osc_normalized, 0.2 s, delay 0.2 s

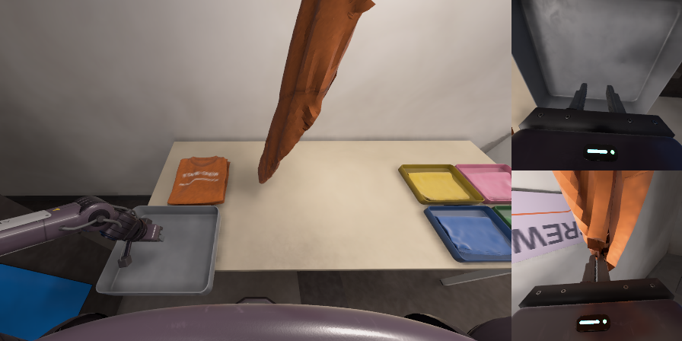R 658 -191 1046, 74 67 0, -67 74 0, 3. L 371 372 165, 17 0 -99, 0 100 0, 36. Base. Head 0 50. Camera 133 3 845, 64 0 -77, 0 -100 0

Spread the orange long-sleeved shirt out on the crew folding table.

[0.001, 0.001, 0.000, 0.000, 0.000, 0.000, 0.93, 0.003, -0.002, 0.000, 0.000, 0.000, 0.000, 0.35, -0.006, -0.360, -0.002, 0.000, 0.000]
